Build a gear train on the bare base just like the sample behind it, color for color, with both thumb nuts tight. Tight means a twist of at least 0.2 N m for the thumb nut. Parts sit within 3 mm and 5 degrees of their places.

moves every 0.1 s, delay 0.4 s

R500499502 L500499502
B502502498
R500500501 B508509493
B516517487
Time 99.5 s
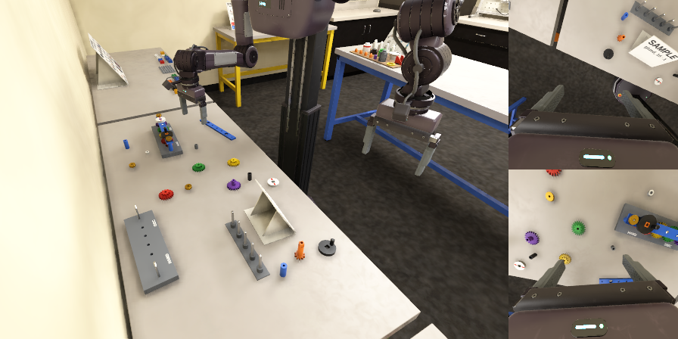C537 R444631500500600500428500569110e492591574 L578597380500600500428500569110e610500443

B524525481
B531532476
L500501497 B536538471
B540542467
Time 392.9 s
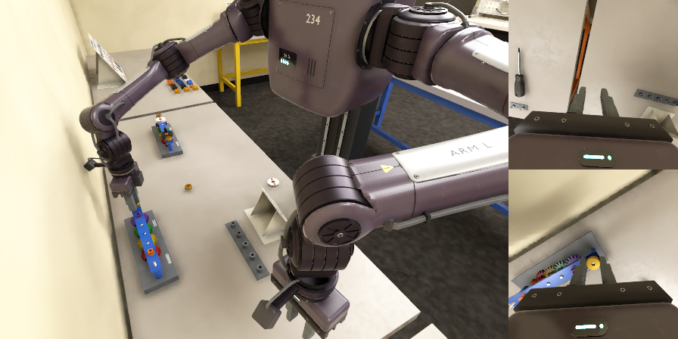C537 R409659409500600500505500600024e439568473 L520628305500600500440500580028e590537309

R501499501500500500515
R501499501500500500514
hold
hold
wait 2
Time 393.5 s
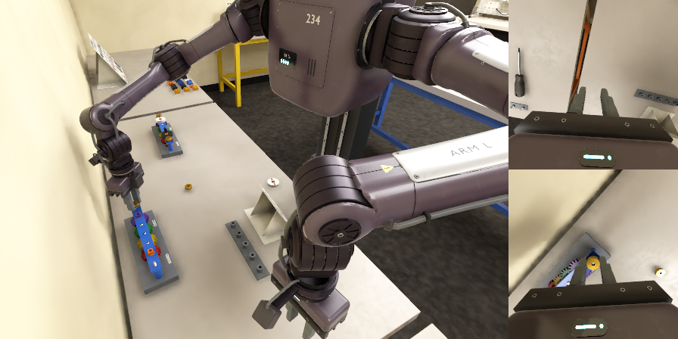C537 R409659409500600500520500598024e440569473 L520628305500600500440500580028e590537309

hold
hold
hold
hold
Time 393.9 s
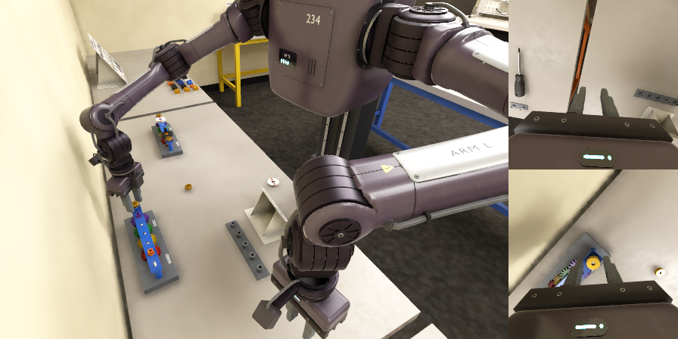C537 R409659409500600500520500598038e440569473 L520628305500600500440500580028e590537309

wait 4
R501499501500493500500
R501499501500481500500
R500499501500473500500
R500500501500470500500
R501500502500470500500
R501499502500470500500
R501499501500470500500
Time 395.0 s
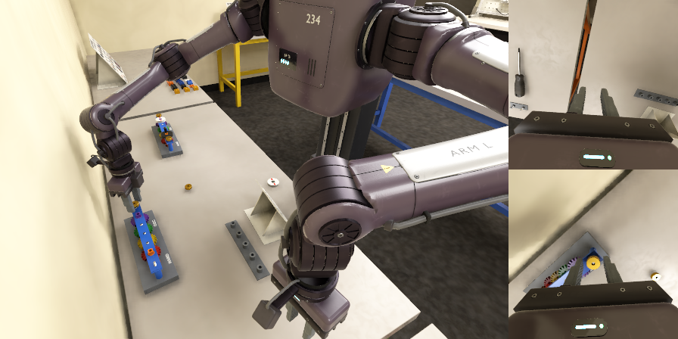C537 R409659409500600500501500600038e439568473 L520628305500600500440500580028e590537309

R501499501500471500500
R500499501500471500500
R500499501500470500500
R501499501500470500500
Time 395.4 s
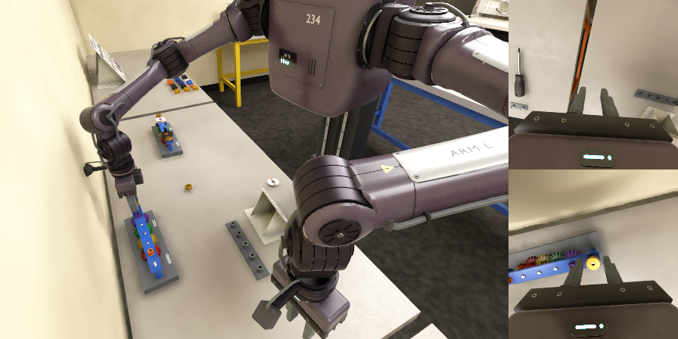C537 R409659409500600500455500590038e438566473 L520628305500600500440500580028e590537309

R501499501500470500500
R501499501500471500500
R501500501500471500500
R501500501500470500500
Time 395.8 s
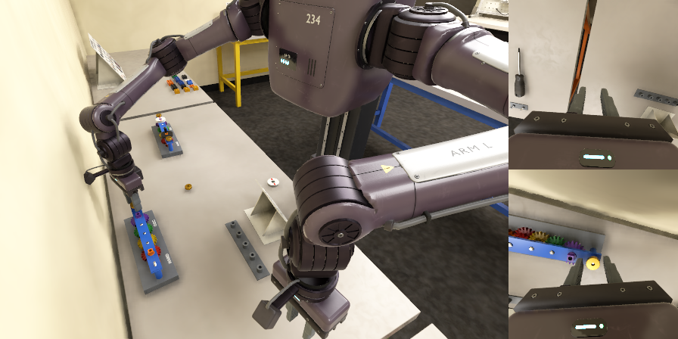C537 R409659409500600500420499560038e437564472 L520628305500600500440500580028e590537309

R501499501499470500500
R501499502500470500500
R501499502500470500500
R500499501500471500500
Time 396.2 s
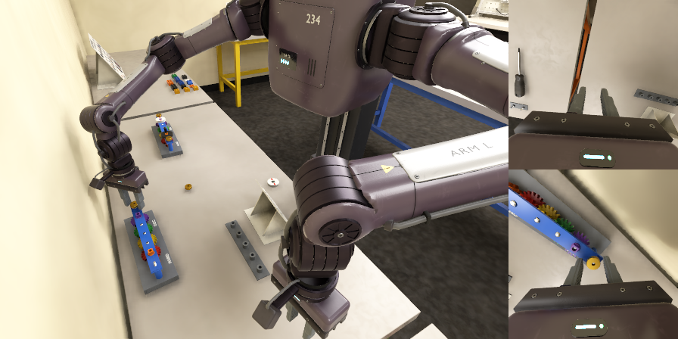C537 R409659409500600500403500524038e437563472 L520628305500600500440500580028e590537309

R500499501500471500500
R501499500500470500500
R501499501500470501500
R501499501500470500500
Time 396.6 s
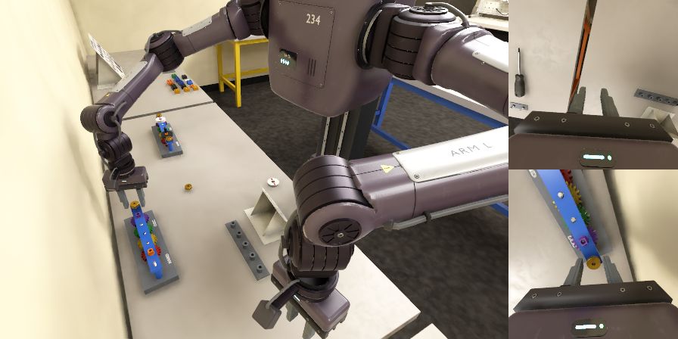C537 R409659409500600500404500472038e436560472 L520628305500600500440500580028e590537309

R501499501500471500500
R500499501500471500500
R500500502500470500500
R500499501499470500500
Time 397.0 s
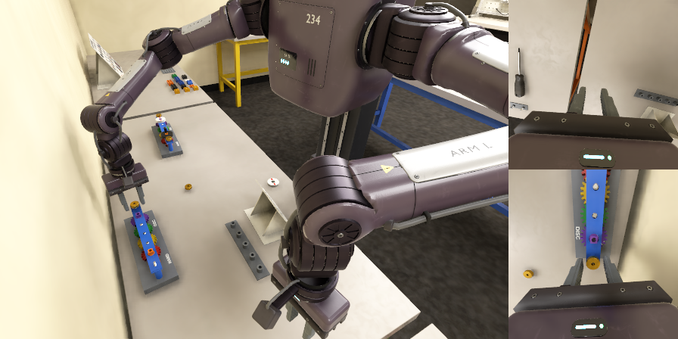C537 R409659409500600500427500432038e435558471 L520628305500600500440500580028e590537309

R501499501500477500500
hold
R501499501500498500500
hold
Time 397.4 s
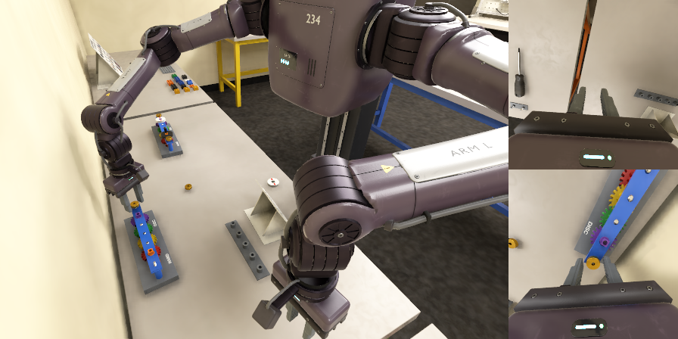C537 R409659409500600500465500406038e434555470 L520628305500600500440500580028e590537309

hold
hold
hold
hold
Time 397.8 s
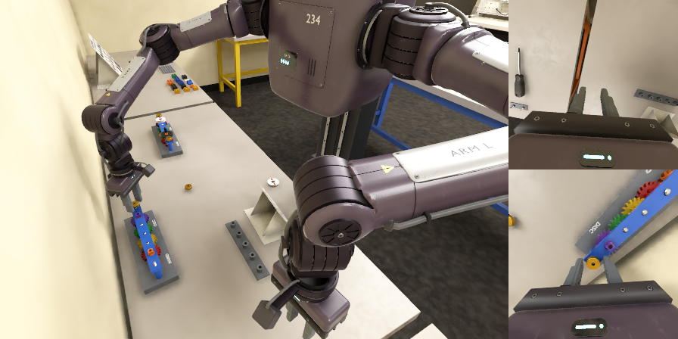C537 R409659409500600500480500402038e434555470 L520628305500600500440500580028e590537309

R501500501500500500496
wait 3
R500499501499500500496
hold
R501499501500500500496
hold
R501499501500500500496
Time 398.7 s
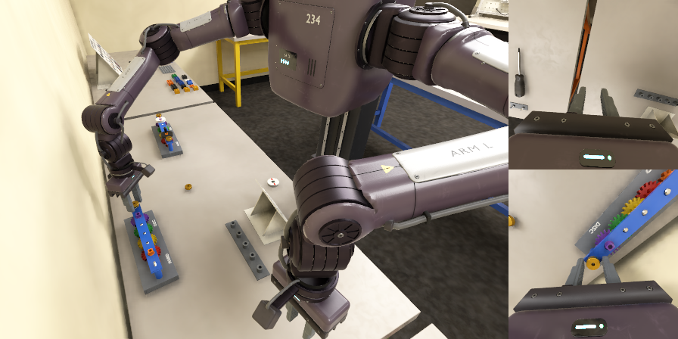C537 R409659409500600500480500402034e434555470 L520628305500600500440500580028e590537309

hold
R500499501500500500496
hold
R500499501500500501496
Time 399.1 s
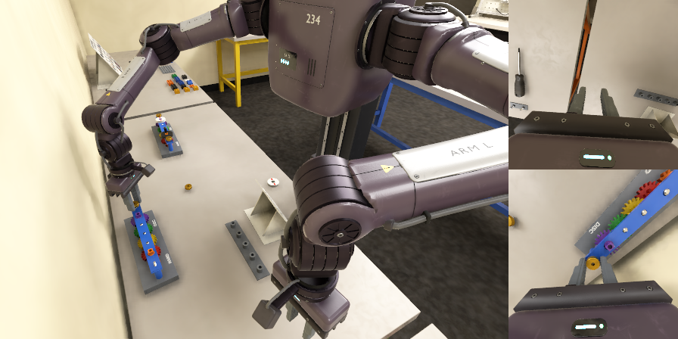C537 R409659409500600500480500402024e434555470 L520628305500600500440500580028e590537309

hold
hold
hold
R500499501500500500505
hold
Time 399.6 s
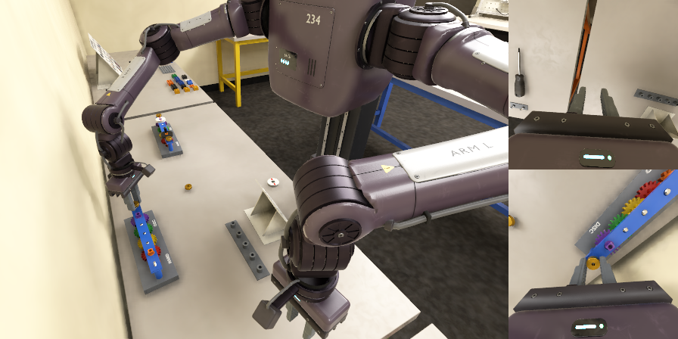C537 R409659409500600500480500402024e434555470 L520628305500600500440500580028e590537309

R501499501
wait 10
R501499501500509500500
R501499501500525500500
R501499501500535500500
R501499501499538500500
R501499501499539500500
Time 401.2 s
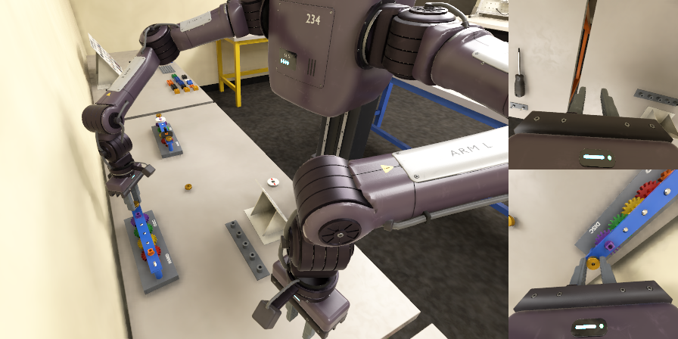C537 R409659409500600500478500402024e434555470 L520628305500600500440500580028e590537309

R501499501500539500500
R501499501500538500500
R501499501500538500500
R501499501500538500500
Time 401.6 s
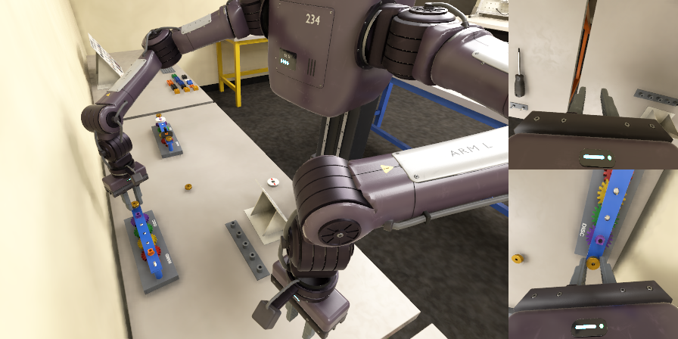C537 R409659409500600500431499427024e435558471 L520628305500600500440500580028e590537309

R501499501499539500500
R501499501499539500500
R501499501500538500500
R501499501500538500500
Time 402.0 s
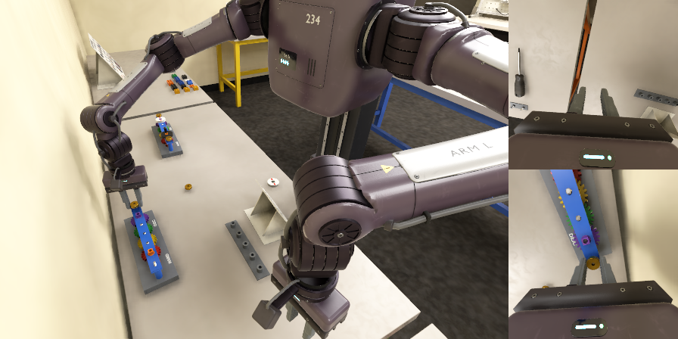C537 R409659409499600500402499479024e436562472 L520628305500600500440500580028e590537309

R501499501499538500500
R501499501499538500500
R501499501500539500500
R501499501500539500500
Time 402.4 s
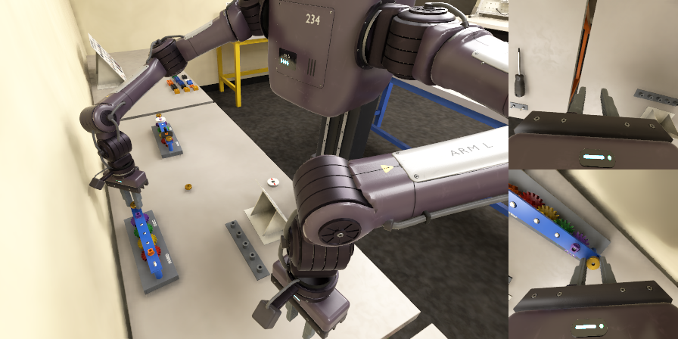C537 R409659409499600500410499544024e438566473 L520628305500600500440500580028e590537309

R501499501499538500500
R501499501499538500500
R501499501500539500500
R501499501500538500500
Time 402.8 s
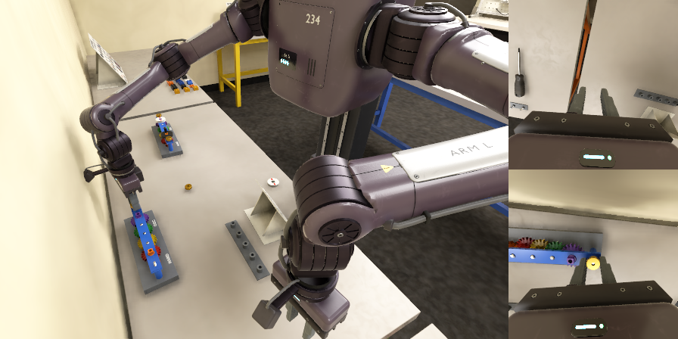C537 R409659409499600500445499583024e439568473 L520628305500600500440500580028e590537309

R501499501499529500500
R501499501499514500500
hold
hold
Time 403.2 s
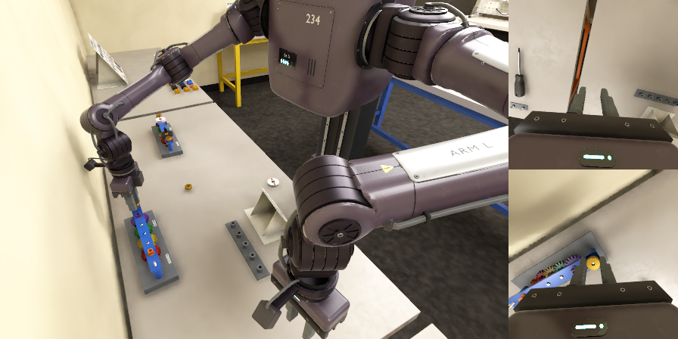C537 R409659409499600501508500600024e442572473 L520628305500600500440500580028e590537309

R501499501500500500515
R501499501500500500514
hold
hold
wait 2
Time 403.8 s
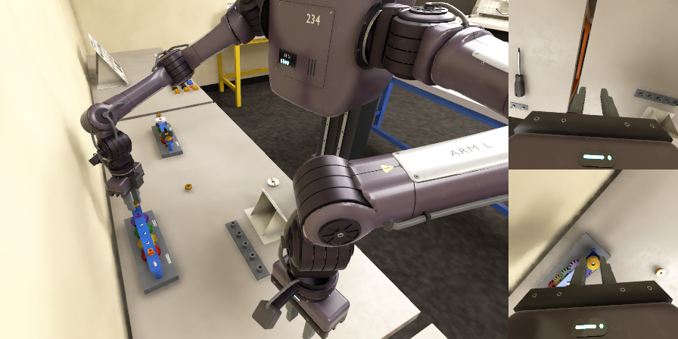C537 R409659409499600500521500598024e442573473 L520628305500600500440500580028e590537309

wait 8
R501499501500493500500
R501499501500481500500
R500499501500473500500
R500499501500470500500
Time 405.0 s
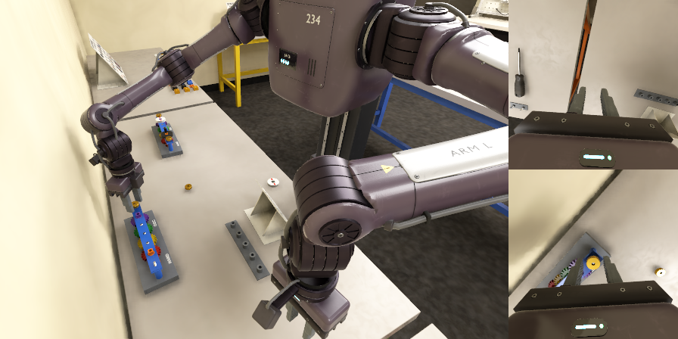C537 R409659409499600500521500598038e442573473 L520628305500600500440500580028e590537309

R501499502500470500500
R501499502500470500500
R501500501500470500500
R500499500500471500500
